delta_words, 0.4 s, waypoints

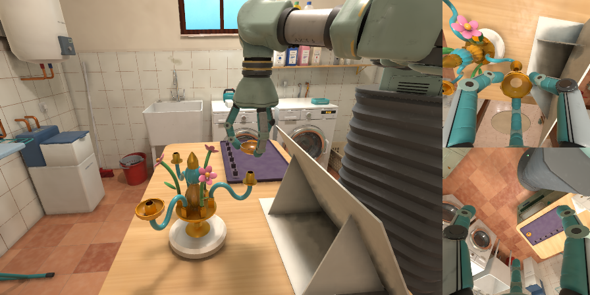R 587 -119 1034, 0 100 0, -88 0 -48, 142, tips 0 -82 147, 71 41 147, -71 41 147. L 67 182 455, -2 100 0, 75 2 67, 50, tips 0 33 146, 28 -16 146, -29 -16 146. Base. Camera 452, -1 38 93, 100 2 0

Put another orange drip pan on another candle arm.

R right 0 tipaway 0 L down 21 close 15t500490497i490507497m511508496 B500500500
